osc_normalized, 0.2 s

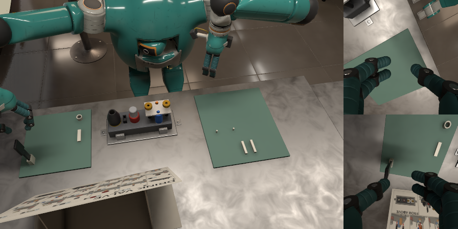R 519 -444 187, 0 0 -100, -26 97 1, 33, tips 0 -26 146, 12 24 146, -12 25 146. L 387 151 196, 0 0 -100, -86 52 0, 30, tips 0 24 145, 12 -23 146, -12 -23 147. Base. Camera 979 -81 821, -56 9 -82, 16 99 1

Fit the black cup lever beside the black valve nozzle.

[0.049, -0.095, -0.023, 0.000, -0.003, -0.208, 0.46, 0.000, 0.000, 0.000, 0.000, 0.000, 0.000, 0.000, 0.000, 0.000, 0.000, 0.004, 0.001, 0.000, 0.000, 0.000, 0.52, 0.000, 0.000, 0.000, 0.000, 0.000, 0.000, 0.000, 0.000, 0.000, 0.000, 0.000, 0.000]
